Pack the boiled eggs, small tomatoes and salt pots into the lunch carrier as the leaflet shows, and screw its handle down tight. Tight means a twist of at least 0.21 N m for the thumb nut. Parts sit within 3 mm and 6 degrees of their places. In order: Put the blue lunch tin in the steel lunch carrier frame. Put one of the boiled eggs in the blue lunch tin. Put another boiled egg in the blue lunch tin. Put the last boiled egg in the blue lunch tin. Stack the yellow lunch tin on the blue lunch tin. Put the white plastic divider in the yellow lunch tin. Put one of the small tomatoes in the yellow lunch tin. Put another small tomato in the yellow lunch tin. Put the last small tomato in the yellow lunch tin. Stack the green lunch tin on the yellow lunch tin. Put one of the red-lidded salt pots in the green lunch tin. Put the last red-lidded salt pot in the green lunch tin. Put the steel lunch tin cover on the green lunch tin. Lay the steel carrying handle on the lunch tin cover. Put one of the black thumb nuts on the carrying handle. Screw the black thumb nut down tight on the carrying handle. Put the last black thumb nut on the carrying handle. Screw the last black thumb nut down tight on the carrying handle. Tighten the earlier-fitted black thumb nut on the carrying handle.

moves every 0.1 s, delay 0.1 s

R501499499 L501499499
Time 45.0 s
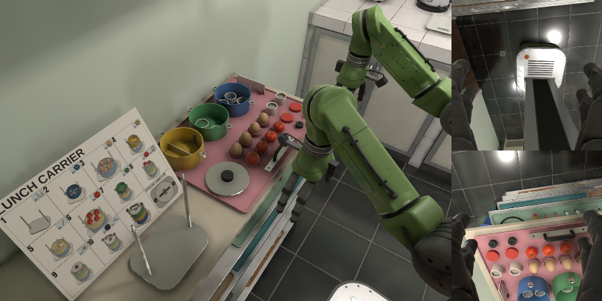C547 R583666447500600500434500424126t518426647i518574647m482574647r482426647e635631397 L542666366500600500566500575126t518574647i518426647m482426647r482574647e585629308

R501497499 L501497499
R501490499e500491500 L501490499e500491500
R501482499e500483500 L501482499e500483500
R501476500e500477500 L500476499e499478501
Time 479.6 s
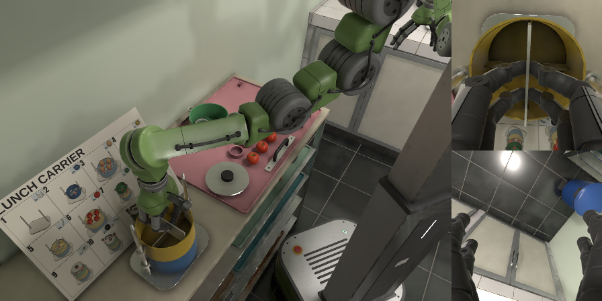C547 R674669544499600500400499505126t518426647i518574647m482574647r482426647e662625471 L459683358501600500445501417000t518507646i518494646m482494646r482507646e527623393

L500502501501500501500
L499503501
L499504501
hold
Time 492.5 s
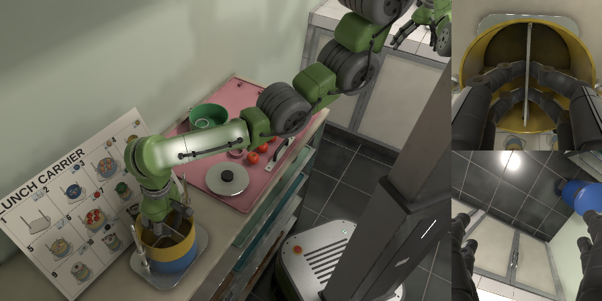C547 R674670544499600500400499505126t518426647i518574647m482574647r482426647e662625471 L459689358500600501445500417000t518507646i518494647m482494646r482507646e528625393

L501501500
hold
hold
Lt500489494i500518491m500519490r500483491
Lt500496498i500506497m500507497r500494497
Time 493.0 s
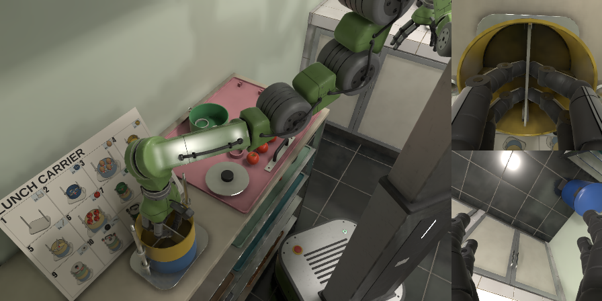C547 R674670544499600500400499505126t518426647i518574647m482574647r482426647e662625471 L459690358500600501445500417000t518507646i518494647m482494646r482507646e528626393

Lt500501500i500499500m500499500r500501500
Lt500501500r500501500
Lt500501500i500498500m500498500r500501500
Lt500502500i500498500m500498500r500502500
Lt500506500i500493500m500493500r500506500
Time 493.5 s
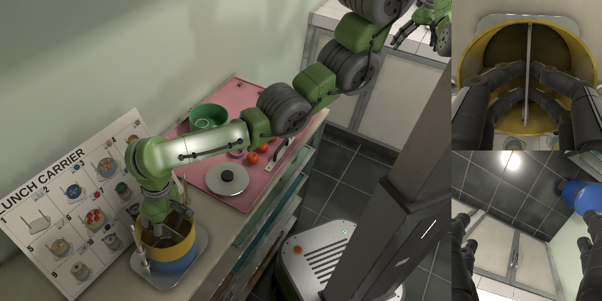C547 R674670544499600500400499505126t518426647i518574647m482574647r482426647e662625471 L459690358500600501445500417002t518510646i518492647m482491646r482509646e528626393

Lt500509500i500490500m500491500r500509500
Lt500506500r500507500
hold
L501498499
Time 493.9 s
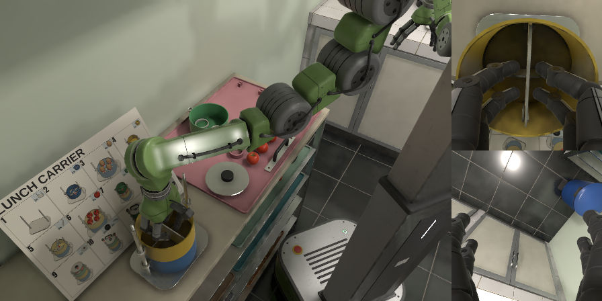C547 R674670544499600500400499505126t518426647i518574647m482574647r482426647e662625471 L459690358500600501445500417019t518517646i518483647m482483646r482517646e528626393

L501493499
L501487500
L501480500
L501476500
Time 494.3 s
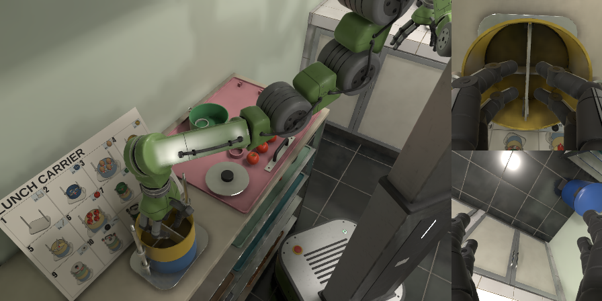C547 R674669544499600500400499505126t518426647i518574647m482574647r482426647e662625471 L459687358499600501445500417020t518517646i518481647m482482646r482517646e528625393

L501476500
L501480500
L501488499
hold
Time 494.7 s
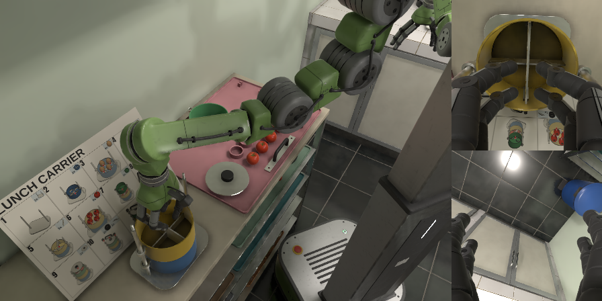C547 R674670544499600500400499505126t518426647i518574647m482574647r482426647e662625471 L459678358499600500445500417020t518517646i518481647m482482646r482517646e528622393

hold
hold
L501485500
L501469500
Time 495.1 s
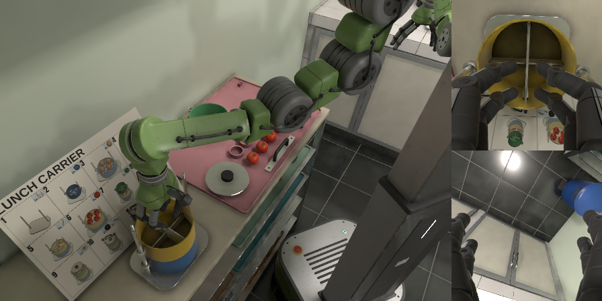C547 R674670544499600500400499505126t518426647i518574647m482574647r482426647e662625471 L459677358500600501445500417020t518517646i518481647m482482646r482517646e527622392

L502456500
L503454503
L502456513501503499500
L501463526501506499500
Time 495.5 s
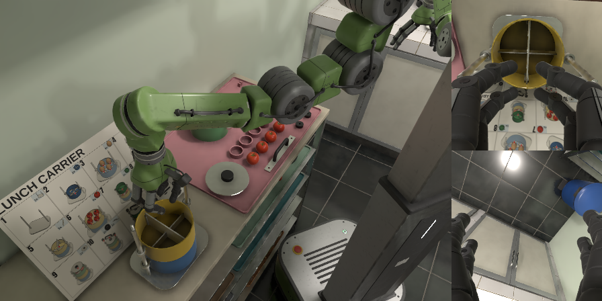C547 R674670544499600500400499505126t518426647i518574647m482574647r482426647e662625471 L459660359499600500445500417020t518517646i518481647m482482646r482517646e527615392

L501479541500510499500
L501495552500514500500
L501505558500516500500
L502508559501516499500
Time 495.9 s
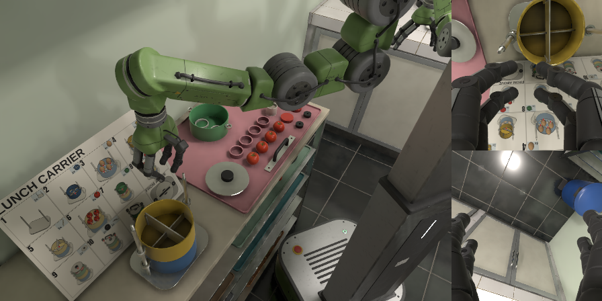C547 R674669544500600500400499505126t518426647i518574647m482574647r482426647e662625471 L459653377499600500432500427020t518517646i518481647m482482646r482517646e529611399

L504509558501515499500
L505510556501515500500
L507511555501515500500
L508511555501516500500
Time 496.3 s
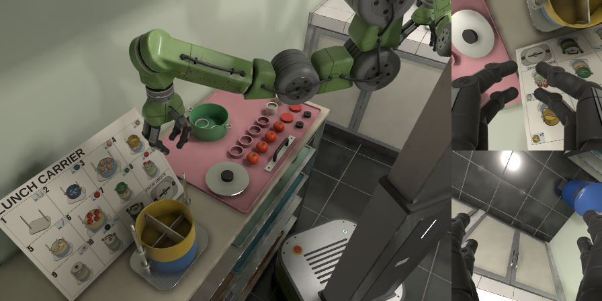C547 R674670545499600500400499505126t518426647i518574647m482574647r482426647e662625471 L460657401500600500418500443020t518517646i518481647m482482646r482517646e533614408

L510510554501516500500
L512510553501516500500e511503515
L515510553501516500500
L518509554501517500500
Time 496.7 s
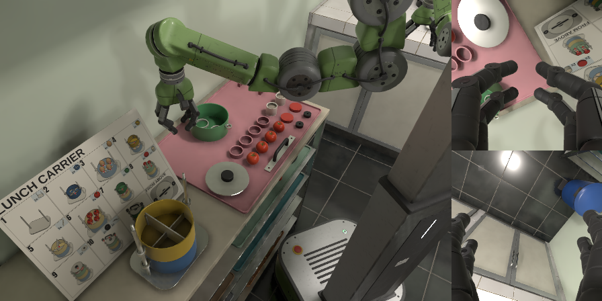C547 R674670545499600500400499505126t518426647i518574647m482574647r482426647e662625471 L464662424500600500407500464020t518517646i518481647m482482646r482517646e538617415

L520509554501517500500
L522510554501517499500
L523510553501517499500
L524510551501517500500
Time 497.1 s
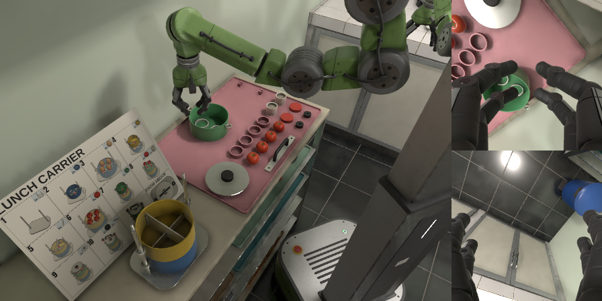C547 R674670545499600500400499505126t518426647i518574647m482574647r482426647e662625471 L472666447501600500401501487020t518517646i518481647m482482646r482517646e542619421

L526509549501517501500
L529508547501517500500
L533508545501517500500
L536509544501517500500
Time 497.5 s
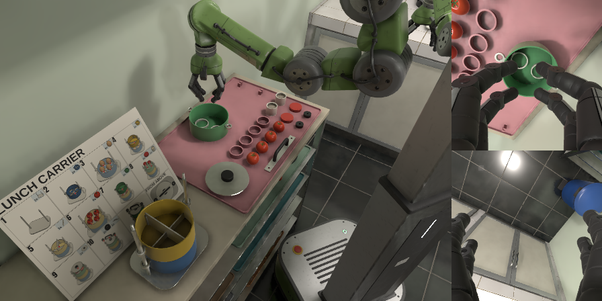C547 R674670545499600500400499505126t518426647i518574647m482574647r482426647e662625471 L483670467501600500401501512020t518517646i518481647m482482646r482517646e546622426

L537509543501517500500
L537509541501517499500
L535509536501516499500
L532508531501513500500
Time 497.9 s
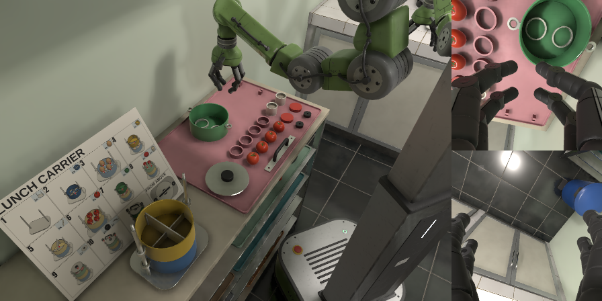C547 R674670545499600500400499505126t518426647i518574647m482574647r482426647e662625471 L498674485501600500407501536020t518517646i518481647m482482646r482517646e550624430

L524506523502510500500
L518504515501507499500
L509502507501504499500
hold
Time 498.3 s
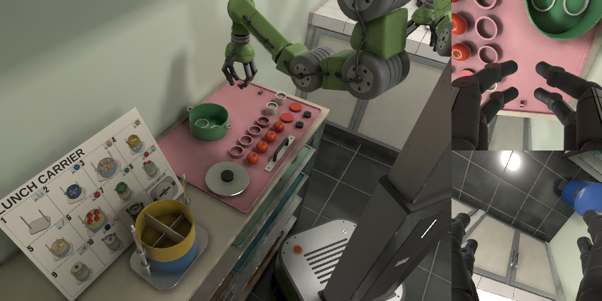C547 R674670545499600500400499505126t518426647i518574647m482574647r482426647e662625471 L508677495501600500412501548020t518517646i518481647m482482646r482517646e552625433

hold
hold
hold
hold
hold
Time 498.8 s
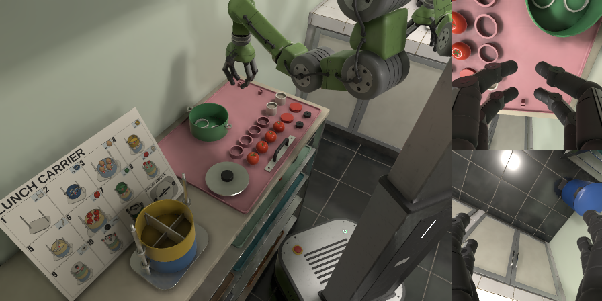C547 R674670545499600500400499505126t518426647i518574647m482574647r482426647e662625471 L508677495501600501413501549020t518517646i518481647m482482646r482517646e552626433

L499499498
hold
hold
hold
B497498503
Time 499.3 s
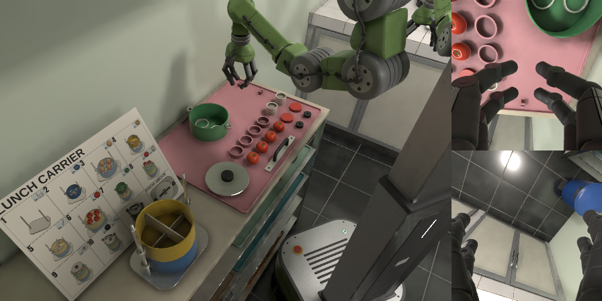C547 R674670545499600500400499505126t518426647i518574647m482574647r482426647e662625471 L507677495501600501413501549020t518517646i518481647m482482646r482517646e552626433

B486494511
B471488522
B458482533
B450478539
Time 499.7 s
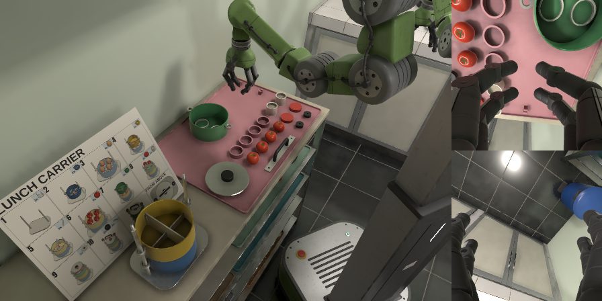C547 R673670542500600499400500501126t518426647i518574647m482574647r482426647e664625467 L509678485502600500411502545020t518517646i518481647m482482646r482517646e556626426

B448477540
L503498499500500501500 B452479537
B462483530
B476489520
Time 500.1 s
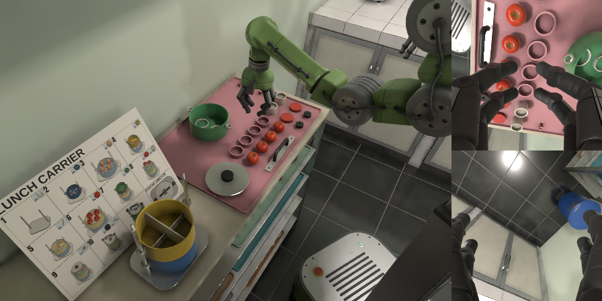C547 R677669529499600501400499490126t518426647i518574647m482574647r482426647e674625456 L520676454500600502406500535020t518517646i518481647m482482646r482517646e571626403

hold
hold
hold
hold
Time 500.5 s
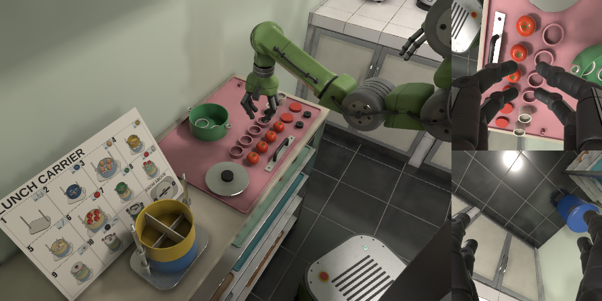C547 R676670530499600500401499488126t518426647i518574647m482574647r482426647e678625455 L521677451500600501405500533020t518517646i518481647m482482646r482517646e576626398

hold
hold
hold
L501500500
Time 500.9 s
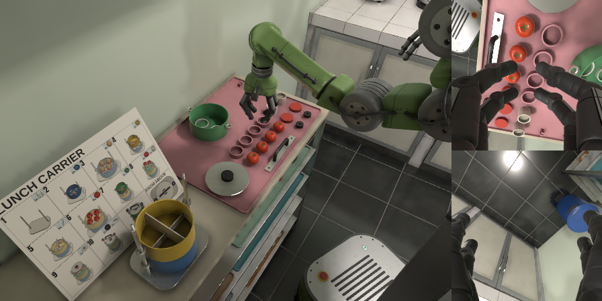C547 R677669529499600500401499488126t518426647i518574647m482574647r482426647e677625454 L521676450500600501405500532020t518517646i518481647m482482646r482517646e576626397

hold
hold
L508506509500500501500t500502500i500499499m500498500r500502500
L519513519t500508500i500493499m500493500r500508500
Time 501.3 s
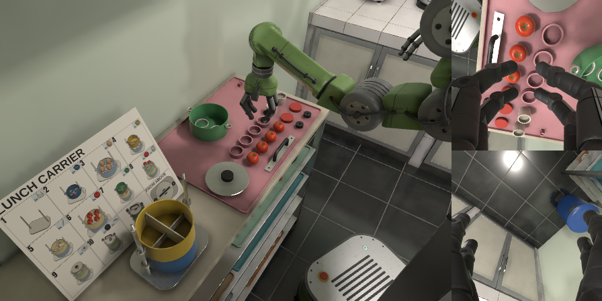C547 R676670529499600500401499488126t518426647i518574647m482574647r482426647e677625454 L521677451500600501405500532020t518517646i518481647m482482646r482518646e576626398

L527521530499500502500t500513501i500488500m500487500r500513500
L531526537499500503500t500514500i500486500m500486500r500514500
L532530540499500503500t500509500r500510500
L530531539499500503500t500505500i500494500
